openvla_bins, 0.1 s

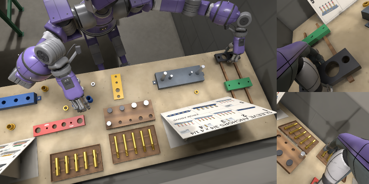R -234 14 691, -4 31 95, 41 87 -27, 96, tips 15 -12 123, 21 106 124, 4 106 125, -13 107 122. L 560 -226 1033, -4 31 95, -20 -93 29, 50, tips 15 -15 125, 23 -80 125, 7 -80 125, -10 -40 59. Base. Camera 920, 4 -31 -95

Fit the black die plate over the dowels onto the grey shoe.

128 128 128 128 128 128 255 128 128 128 128 128 128 128 128 128 128 128 128 129 126 123 128 128 128 93 128 128 128 128 128 128 128 128 128 128 128 127 128 128 128
